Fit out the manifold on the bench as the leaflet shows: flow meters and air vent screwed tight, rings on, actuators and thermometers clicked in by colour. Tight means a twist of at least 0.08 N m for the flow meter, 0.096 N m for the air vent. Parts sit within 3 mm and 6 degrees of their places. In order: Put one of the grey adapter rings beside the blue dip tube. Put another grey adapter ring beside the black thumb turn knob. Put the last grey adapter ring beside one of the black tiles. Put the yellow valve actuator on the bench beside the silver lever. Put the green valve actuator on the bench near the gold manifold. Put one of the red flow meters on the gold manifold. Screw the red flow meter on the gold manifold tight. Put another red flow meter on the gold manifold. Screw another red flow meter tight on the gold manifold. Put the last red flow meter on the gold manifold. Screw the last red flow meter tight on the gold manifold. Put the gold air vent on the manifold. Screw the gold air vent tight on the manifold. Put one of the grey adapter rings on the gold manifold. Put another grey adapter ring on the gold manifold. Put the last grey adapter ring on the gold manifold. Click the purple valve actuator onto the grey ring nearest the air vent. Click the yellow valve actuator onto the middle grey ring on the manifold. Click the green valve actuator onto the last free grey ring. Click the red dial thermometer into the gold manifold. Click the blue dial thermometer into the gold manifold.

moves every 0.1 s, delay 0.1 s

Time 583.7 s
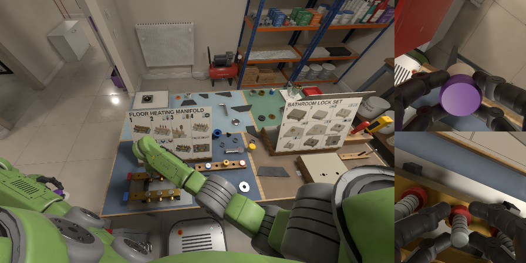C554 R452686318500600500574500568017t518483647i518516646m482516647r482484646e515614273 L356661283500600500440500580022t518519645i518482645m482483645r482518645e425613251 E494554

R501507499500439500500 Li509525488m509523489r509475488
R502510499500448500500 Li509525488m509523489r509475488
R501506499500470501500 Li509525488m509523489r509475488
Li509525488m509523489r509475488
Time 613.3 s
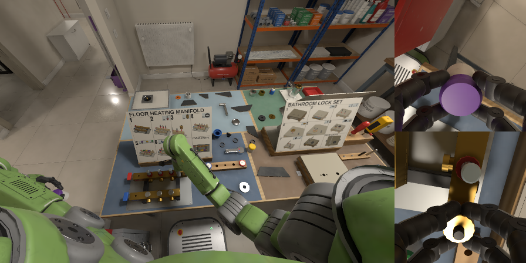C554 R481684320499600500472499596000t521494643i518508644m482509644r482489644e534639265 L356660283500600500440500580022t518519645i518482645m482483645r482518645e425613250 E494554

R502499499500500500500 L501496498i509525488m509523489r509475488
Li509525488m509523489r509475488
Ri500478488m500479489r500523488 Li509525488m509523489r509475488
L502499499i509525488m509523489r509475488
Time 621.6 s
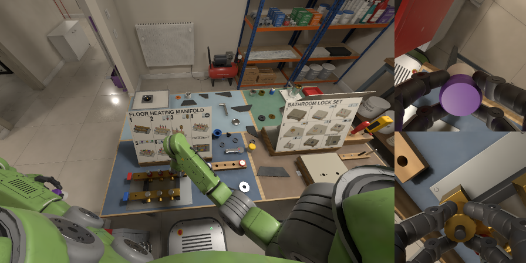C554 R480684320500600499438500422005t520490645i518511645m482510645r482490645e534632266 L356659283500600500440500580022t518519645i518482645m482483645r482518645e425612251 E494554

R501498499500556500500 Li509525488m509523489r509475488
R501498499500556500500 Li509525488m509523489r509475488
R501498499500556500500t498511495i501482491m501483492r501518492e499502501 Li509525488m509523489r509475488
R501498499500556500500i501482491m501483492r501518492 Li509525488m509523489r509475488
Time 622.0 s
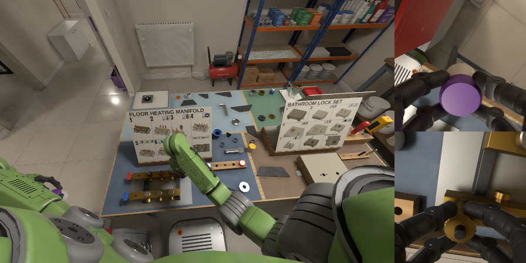C554 R480684320500600499400500490005t519490645i518511645m482510645r482490645e533634266 L356659283500600500440500580022t518519645i518482645m482483645r482518645e424612251 E494554

R501498499500555500500i501482491m501483492r501518492 Li509525488m509523489r509475488
R501499499500556500500i501482491m501483492r501518491 Li509525488m509523489r509475488
R501499499500556500500i501483491m501484492r501517491 Li509525488m509523489r509475488
R501498499500556501500i501484492m501485493r501516492 Li509525488m509523489r509475488
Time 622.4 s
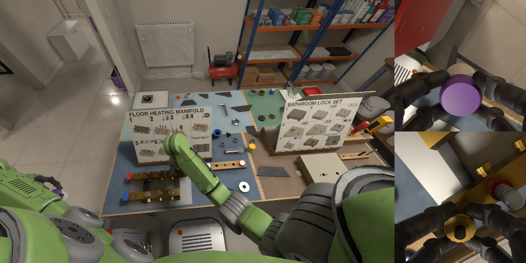C554 R480684320500600500423500564005t519490645i518511645m482510645r482490645e533636266 L356659283500600500440500580022t518519645i518482645m482483645r482518645e424612251 E494554

R501499499501555501500t499510495i501484492m501485493r501516492 Li509525488m509523489r509475488
R501498499501542500500i502484492m502485493r502516492 Li509525488m509523489r509475488
R501498499500521500500i502484492m502485493r502516492 Li509525488m509523489r509475488
Rt498511495i502484492m502485493r502516492 Li509525488m509523489r509475488
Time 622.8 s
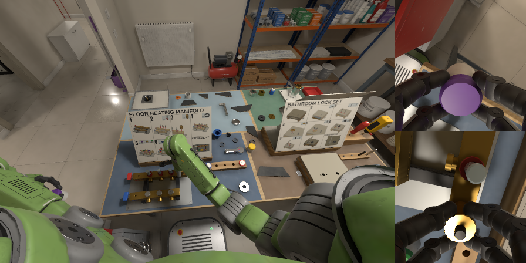C554 R480684320500600500471500596006t519490645i518511645m482510645r482490645e533638266 L356659283500600500440500580022t518519645i518482645m482483645r482518645e424612251 E494554

Rt498507497i502490495m502490496r502510495 Li509525488m509523489r509475488
Ri502490495m502491496r502510495 Li509525488m509523489r509475488
Rt499503499i501495498m501495498r501505498 Li509525488m509523489r509475488
Rt501500500i500499500m500499500r500501500 Li509525488m509523489r509475488
Rt500499500i500501500m500501500r500499500 Li509525488m509523489r509475488
R501499499t500499500i500501500m500501500r500499500 Li509525488m509523489r509475488
Rt499498499i500502499m500502499r500498499 Li509525488m509523489r509475488
Rt500497500i500503500m500503500r500497500 Li509525488m509523489r509475488
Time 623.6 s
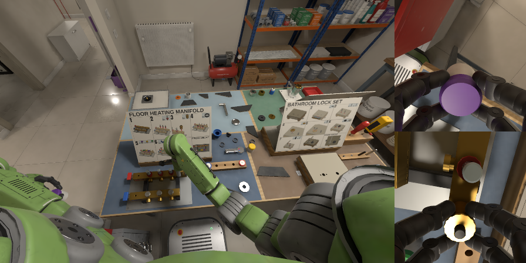C554 R480684320500600500471500596011t520487646i518514645m482512646r482487646e533638266 L356659283500600500440500580022t518519645i518482645m482483645r482518645e424612251 E494554

Rt499493500i500506500m500507500r500494500 Li509525488m509523489r509475488
Rt499493501i500507501m500508501r500493501 Li509525488m509523489r509475488
Ri500505501m500507501r500494501 Li509525488m509523489r509475488
Rt500498501i500502501m500503501r500497501 Li509525488m509523489r509475488
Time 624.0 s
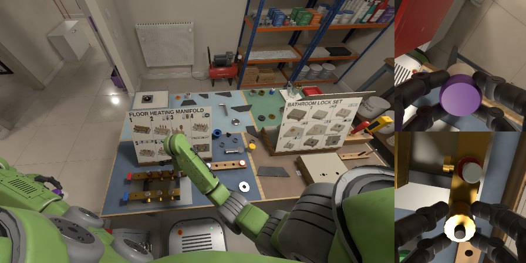C554 R480684320499600500471500596024t518480646i518520646m482520646r482480646e533638266 L356659283500600500440500580022t518519645i518482645m482483645r482518645e424612251 E494554

R501496499500486500500r500500501 Li509525488m509523489r509475488
R501491499500463500500m500499500 Li509525488m509523489r509475488
R501489499500446500500r500501500 Li509525488m509523489r509475488
R502492499500440500500 Li509525488m509523489r509475488
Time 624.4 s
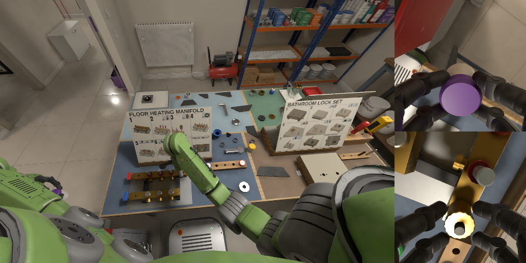C554 R480681320499600500433500574025t519480647i518520647m482520646r482480647e533636266 L356659283500600500440500580022t518519645i518482645m482483645r482518645e424612251 E494554

R501496499500439500500 Li509525488m509523489r509475488
R501499499500440500500 Li509525488m509523489r509475488
R501499499500440500500e501490499 Li509525488m509523489r509475488
R501500499500440500500 Li509525488m509523489r509475488
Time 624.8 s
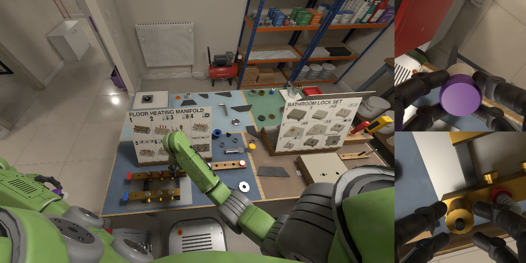C554 R480680320500600499400500497025t519480647i518520647m482520646r482480647e533633266 L356659283500600500440500580022t518519645i518482645m482483645r482518645e424612251 E494554

R501500499500440500500 Li509525488m509523489r509475488
R501499499500439500500 Li509525488m509523489r509475488
R502499499501440500500 Li509525488m509523489r509475488
R501499499501440500500 Li509525488m509523489r509475488
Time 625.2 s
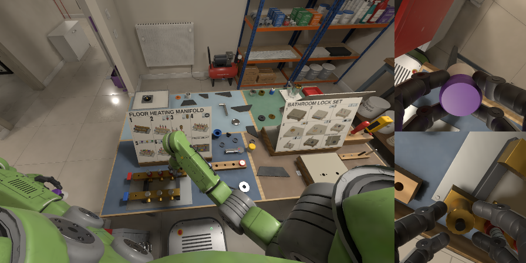C554 R480680320500600499437500423025t519480647i518520647m482520646r482480647e533630266 L356659283500600500440500580022t518519645i518482645m482483645r482518645e424612251 E494554

R501500499500440500500 Li509525488m509523489r509475488
R501499499500440500500 Li509525488m509523489r509475488
R501499499500440500500 Li509525488m509523489r509475488
R501500499500440500500 Li509525488m509523489r509475488
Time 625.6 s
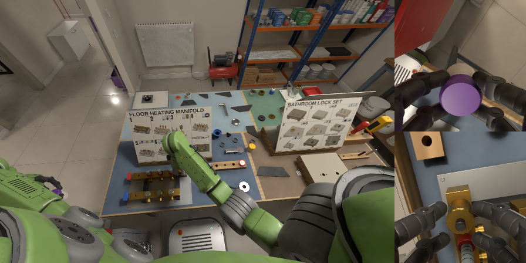C554 R480680320501600500517500401025t519480647i518520647m482520646r482480647e533627266 L356659283500600500440500580022t518519645i518482645m482483645r482518645e424612251 E494554

R501500499500440500500e501489499 Li509525488m509523489r509475488
R502500499500440500500 Li509525488m509523489r509475488
R501499499500440501500 Li509525488m509523489r509475488
R501499499500440501500 Li509525488m509523489r509475488
